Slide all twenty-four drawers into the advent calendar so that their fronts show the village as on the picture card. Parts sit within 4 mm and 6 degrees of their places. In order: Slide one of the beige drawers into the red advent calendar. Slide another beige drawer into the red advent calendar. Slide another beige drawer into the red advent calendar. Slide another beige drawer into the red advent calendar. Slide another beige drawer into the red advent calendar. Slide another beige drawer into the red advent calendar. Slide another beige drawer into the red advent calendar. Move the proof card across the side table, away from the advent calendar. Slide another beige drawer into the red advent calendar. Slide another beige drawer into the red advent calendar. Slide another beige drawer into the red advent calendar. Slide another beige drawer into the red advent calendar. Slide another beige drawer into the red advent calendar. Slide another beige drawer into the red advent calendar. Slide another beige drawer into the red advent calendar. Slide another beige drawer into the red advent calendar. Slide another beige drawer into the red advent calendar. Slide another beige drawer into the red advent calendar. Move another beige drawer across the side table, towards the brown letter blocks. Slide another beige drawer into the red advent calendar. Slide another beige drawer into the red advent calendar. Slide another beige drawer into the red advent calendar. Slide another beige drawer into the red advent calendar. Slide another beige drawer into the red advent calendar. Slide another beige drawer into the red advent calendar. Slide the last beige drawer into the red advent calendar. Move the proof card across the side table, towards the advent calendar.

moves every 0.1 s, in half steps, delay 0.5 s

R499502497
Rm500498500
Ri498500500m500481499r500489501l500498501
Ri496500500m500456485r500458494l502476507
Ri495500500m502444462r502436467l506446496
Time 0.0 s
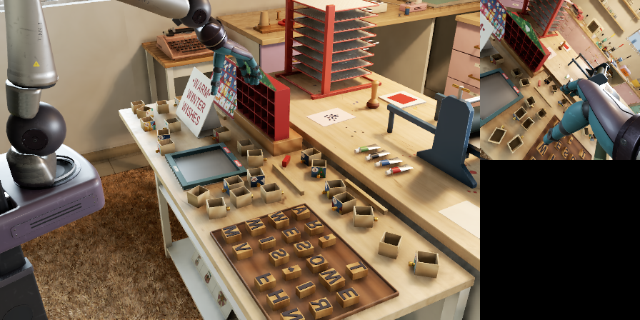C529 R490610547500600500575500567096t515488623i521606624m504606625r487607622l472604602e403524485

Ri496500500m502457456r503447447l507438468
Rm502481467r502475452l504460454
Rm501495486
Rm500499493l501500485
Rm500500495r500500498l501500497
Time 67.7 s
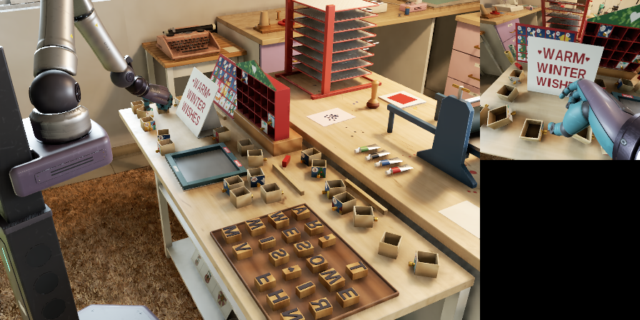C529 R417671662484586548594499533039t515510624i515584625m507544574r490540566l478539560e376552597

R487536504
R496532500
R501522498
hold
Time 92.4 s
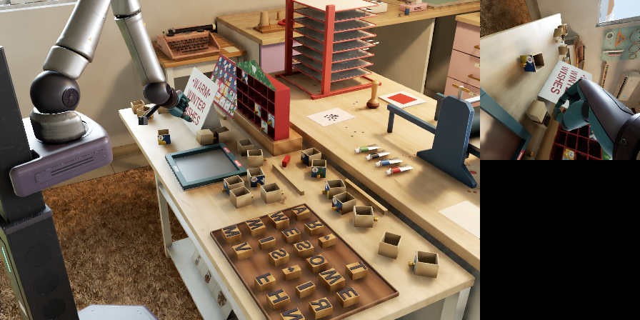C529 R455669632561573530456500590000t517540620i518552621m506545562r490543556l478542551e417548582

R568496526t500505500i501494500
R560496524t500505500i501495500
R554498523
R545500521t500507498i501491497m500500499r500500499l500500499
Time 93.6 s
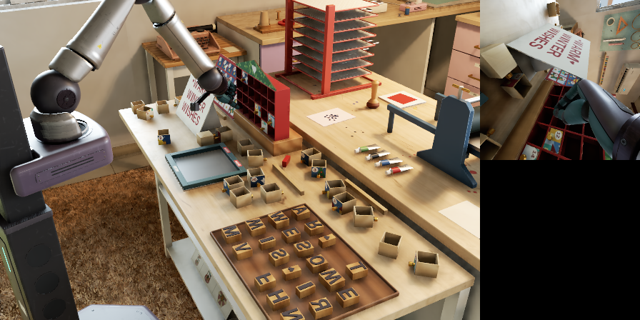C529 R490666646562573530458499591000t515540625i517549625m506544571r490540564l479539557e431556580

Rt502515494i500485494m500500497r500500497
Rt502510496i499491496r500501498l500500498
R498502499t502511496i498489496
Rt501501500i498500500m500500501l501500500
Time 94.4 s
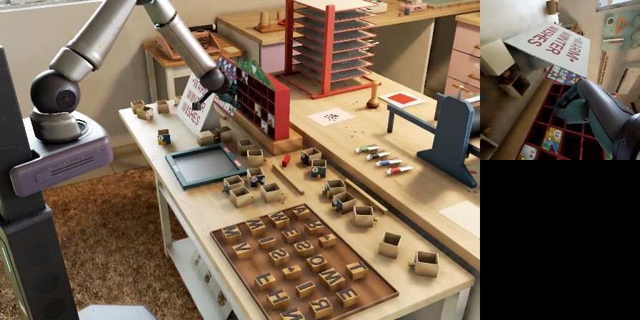C529 R491666646562572530458499591000t514541625i518550625m506544567r490541560l479540554e431556580

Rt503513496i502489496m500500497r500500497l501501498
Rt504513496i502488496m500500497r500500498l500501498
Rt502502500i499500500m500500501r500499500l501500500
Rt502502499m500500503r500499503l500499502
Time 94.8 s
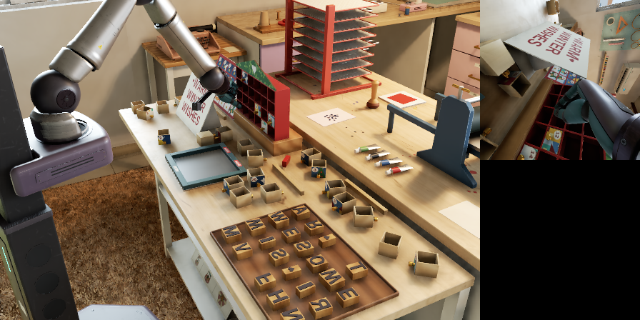C529 R491666647562572530458499591000t513542625i517551625m506544570r490541562l478539556e431556580

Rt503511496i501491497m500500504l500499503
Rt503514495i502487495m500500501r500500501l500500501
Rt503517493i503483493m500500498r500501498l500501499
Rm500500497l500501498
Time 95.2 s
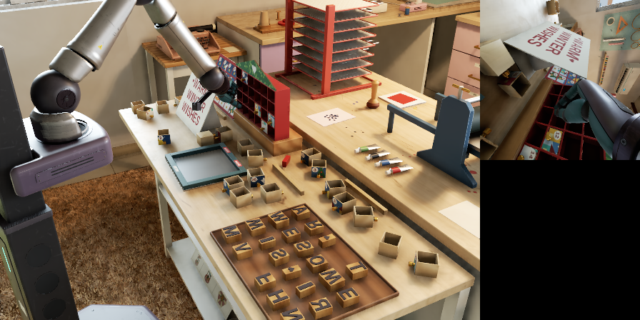C529 R491666647562572530458499591000t513541625i517551626m506544567r490541560l479541554e431556580

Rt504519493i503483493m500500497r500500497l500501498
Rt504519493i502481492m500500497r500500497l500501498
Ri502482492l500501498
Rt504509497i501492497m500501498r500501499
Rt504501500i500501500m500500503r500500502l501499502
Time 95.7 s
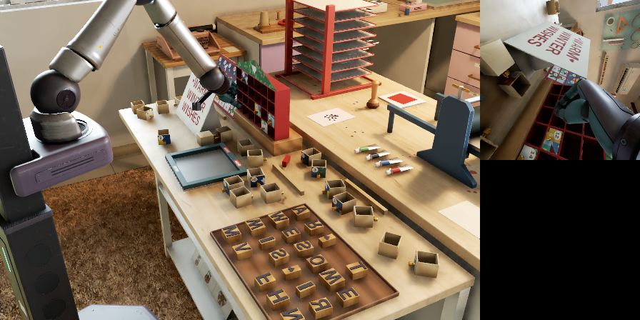C529 R491666647562572530458499591000t513543624i518551625m506544568r490541561l479540555e431556580

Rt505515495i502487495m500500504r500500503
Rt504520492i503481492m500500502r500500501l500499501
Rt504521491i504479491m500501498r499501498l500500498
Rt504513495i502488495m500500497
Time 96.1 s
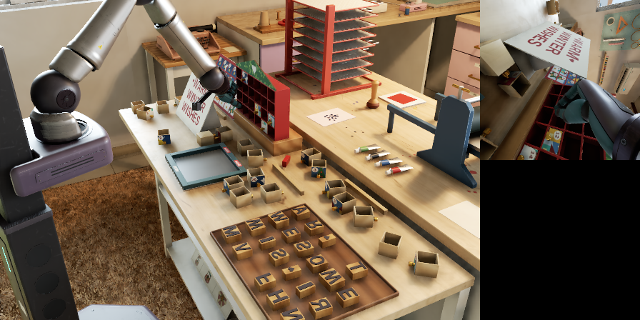C529 R491666647562572530458499591000t511542625i517550625m506544565r490541558l478542553e431556580

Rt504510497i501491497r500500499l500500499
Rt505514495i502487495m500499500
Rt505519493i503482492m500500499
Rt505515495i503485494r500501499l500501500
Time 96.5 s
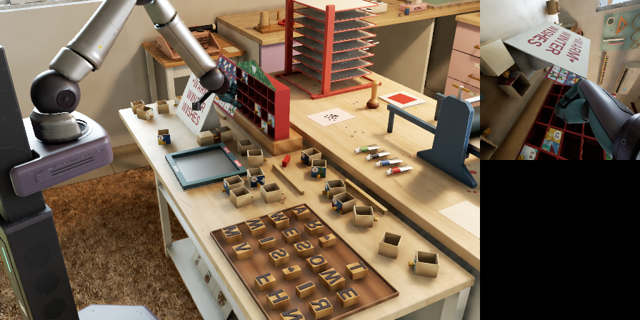C529 R491666647562572530458499591000t511543624i517550625m506544567r490542559l479540554e431556580

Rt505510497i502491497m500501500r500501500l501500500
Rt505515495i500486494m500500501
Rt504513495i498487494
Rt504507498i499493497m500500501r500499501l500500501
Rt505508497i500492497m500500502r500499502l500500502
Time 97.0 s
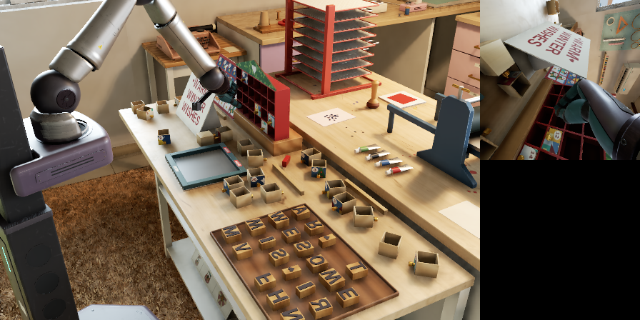C529 R491666647562572530458499591000t511544624i519550625m506544565r490542558l478541553e431556580

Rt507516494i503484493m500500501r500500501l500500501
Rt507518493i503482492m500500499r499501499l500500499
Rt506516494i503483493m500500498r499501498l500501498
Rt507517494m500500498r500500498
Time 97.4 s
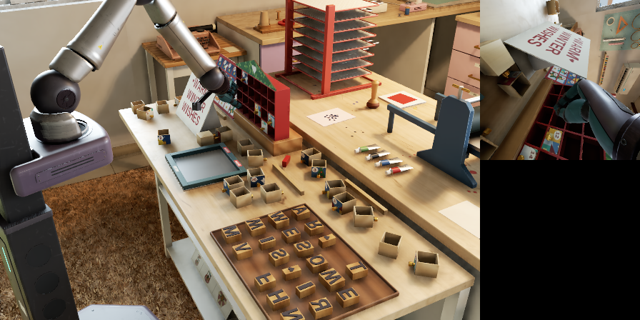C529 R491666647562572530458499591000t510544624i517550625m506544566r490542559l479540553e431556580

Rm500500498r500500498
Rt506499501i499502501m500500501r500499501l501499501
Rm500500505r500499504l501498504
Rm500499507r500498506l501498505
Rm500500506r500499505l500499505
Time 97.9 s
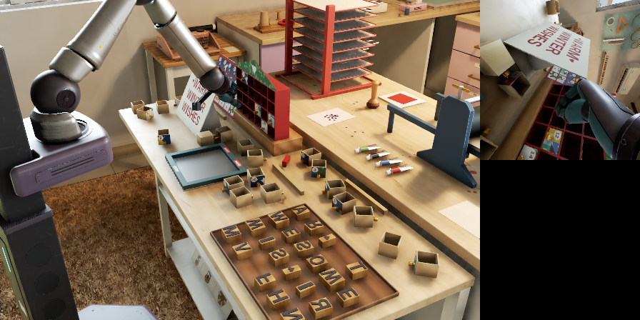C529 R491666647562572530458499591000t509544624i518548625m506544565r490542558l478541553e431556580

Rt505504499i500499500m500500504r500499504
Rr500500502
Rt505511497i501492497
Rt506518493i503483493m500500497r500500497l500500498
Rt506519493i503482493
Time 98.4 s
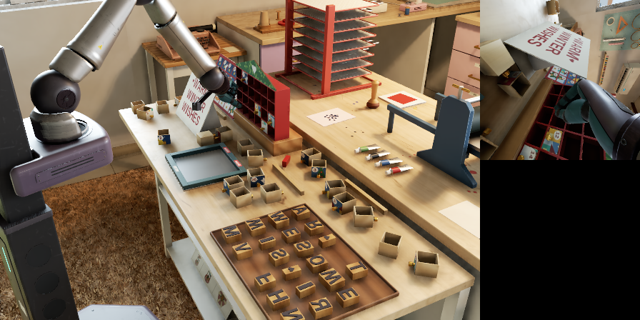C529 R491666647562572530458499591000t511541625i517550625m506543570r490541562l479539557e431556580

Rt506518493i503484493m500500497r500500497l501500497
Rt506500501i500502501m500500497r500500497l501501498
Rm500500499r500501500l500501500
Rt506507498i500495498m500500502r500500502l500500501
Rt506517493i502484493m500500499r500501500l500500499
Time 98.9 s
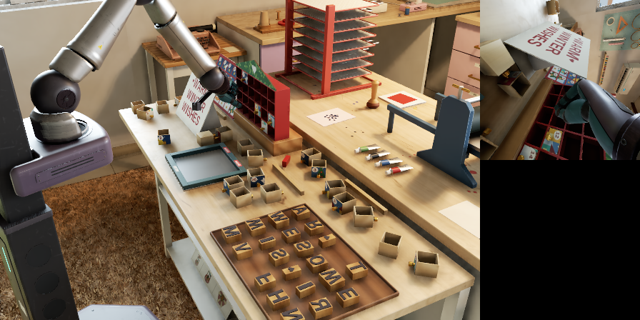C529 R491666647562572530458499591000t510543624i517549625m506544572r490540564l479539558e431556580

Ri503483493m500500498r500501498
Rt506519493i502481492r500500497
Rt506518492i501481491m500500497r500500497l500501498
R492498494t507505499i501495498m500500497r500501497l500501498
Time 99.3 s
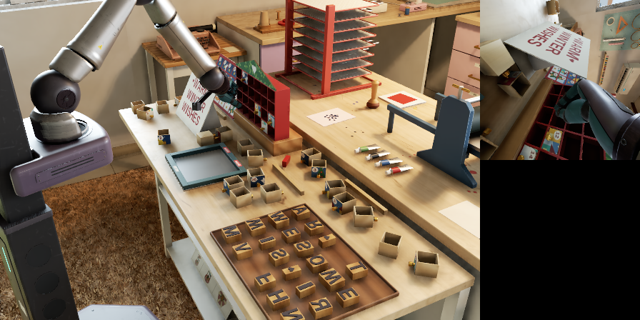C529 R491666647562572530458499591000t511542625i517551626m506544569r490541561l479540556e431556580

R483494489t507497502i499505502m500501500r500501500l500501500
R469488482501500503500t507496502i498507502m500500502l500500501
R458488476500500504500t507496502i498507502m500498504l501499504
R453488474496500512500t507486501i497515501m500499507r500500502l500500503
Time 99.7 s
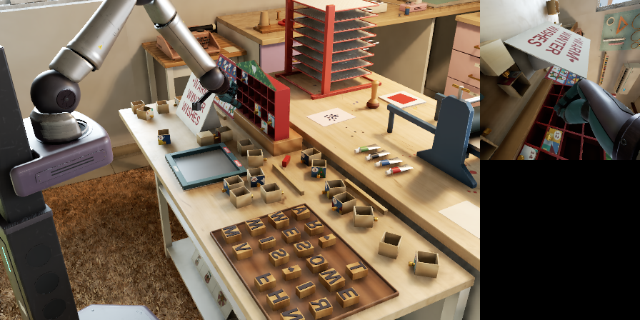C529 R491666647562572530458499591000t508545623i517548624m506544567r490541560l479540554e431556580

R452492476493500519500t508485501i498518502m500500506r500497504l500500503
R457496478491498527500i498514501l500500502
R461504485487498534500t501490500i499510500r500498503l500500502
R468508488487496538500t500491500i500508499m500500501r500500502
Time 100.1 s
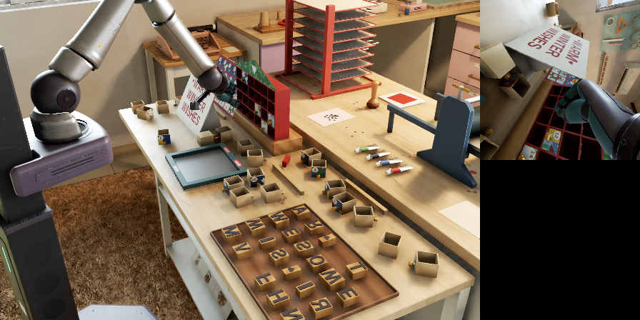C529 R488664645562573530458499591000t508544623i517548624m506544567r490542560l478541554e429553579

R473512491485498542500i500508500l500499501
R476516490484498544500t500491500i500508500r500501501
R477518488482498545500t500496500i500504500r500501501l500499501
R477520488482496545500t500492500i500507500
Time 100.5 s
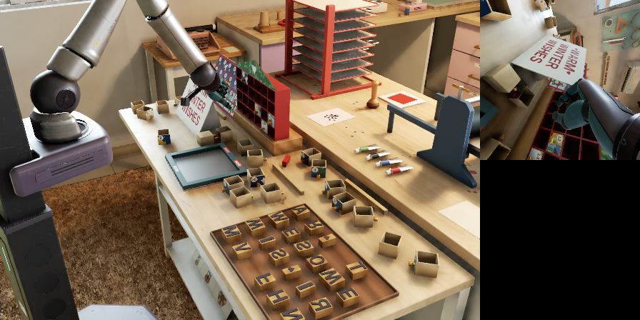C529 R480663641553580527458497591008t515530624i515564626m506544574r490539563l479540558e428549575

R479520489482496545500t500499500i500502500
R478522491484498546500t500495500i500505500
R480522490484498544500t500499500i499500500
R482520491486498540500t500496500i500503500
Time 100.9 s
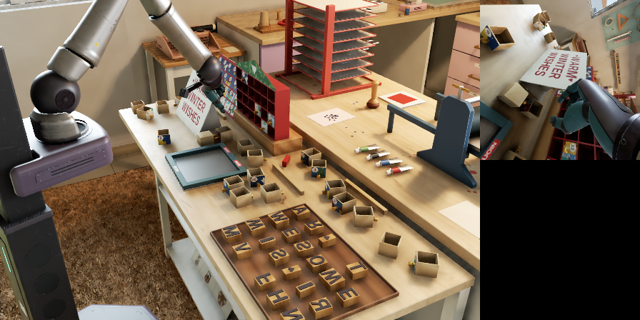C529 R474665640532592521457494590023t515521624i515573626m506544574r490540565l478539559e429551576

R484520492485498537500
R485520495487498534500
R487520495488498532500
R488522496490498529500
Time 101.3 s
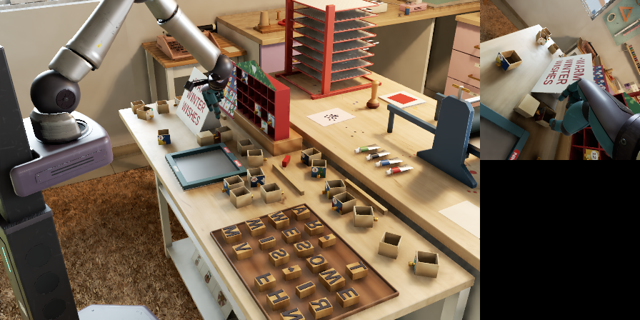C529 R470669638506599512457492590029t515516624i515578626m506544574r490540566l478539559e432557580

R488522496492498525500
R490528497494498521500
R491534495496500516500
R496538495497500510500
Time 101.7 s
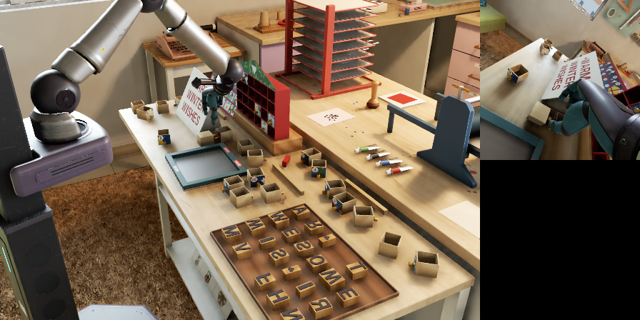C529 R466672637485599504458490590033t515514624i515580626m506544574r490540566l478539559e436564583

R498536495
R501526498
R499516497
hold
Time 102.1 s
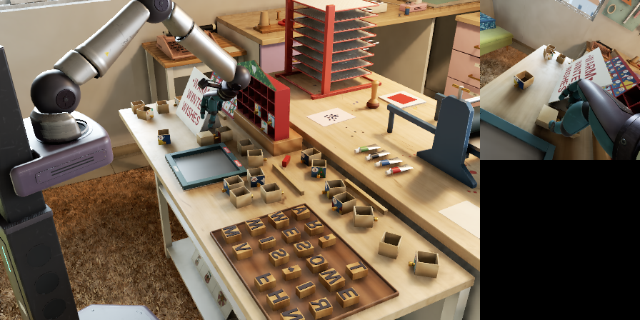C529 R464676637470595499458488590033t515513624i515580626m506544574r490540566l478539559e440572585

hold
hold
R500512500
R499524502
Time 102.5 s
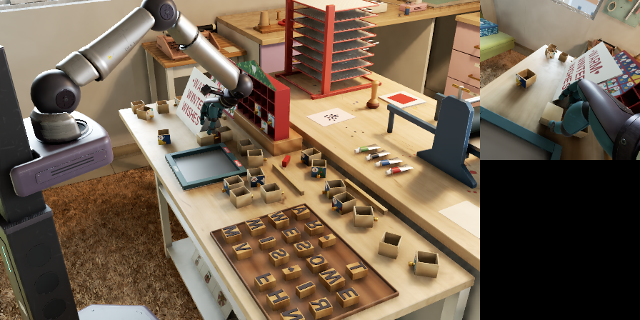C529 R463681636467595498459488590033t515513624i515580626m506544574r490540566l478539559e442575586

R499534502499500502500
R500536500
R502530501
R501524498
